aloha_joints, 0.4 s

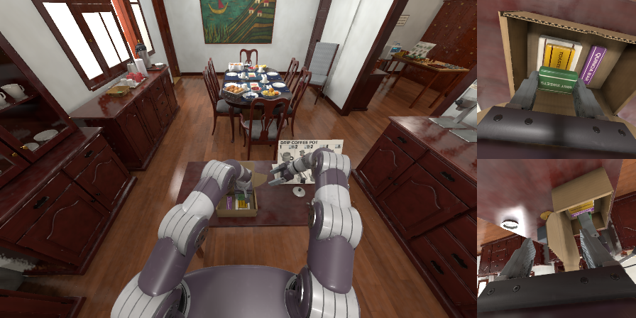R joints 17 57 11 68 -129 -59 54, 585 -199 206, 17 64 -74, -97 26 0, 75. L joints -26 64 8 70 -7 31 32, 539 -35 103, 14 0 -99, 0 100 0, 57. Torso joints 758. Base. Camera 27 -4 888, 72 -1 -69, -2 -100 0
[-0.462, 1.115, 0.137, 1.226, -0.121, 0.540, 0.564, 0.61, 0.305, 0.997, 0.189, 1.186, -2.248, -1.027, 0.942, 0.80, 0.758, 0.000, 0.000, 0.000]

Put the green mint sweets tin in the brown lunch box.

[-0.464, 1.223, 0.145, 1.146, -0.129, 0.503, 0.569, 0.76, 0.306, 0.997, 0.189, 1.186, -2.248, -1.027, 0.941, 0.80, 0.758, 0.000, 0.000, 0.000]
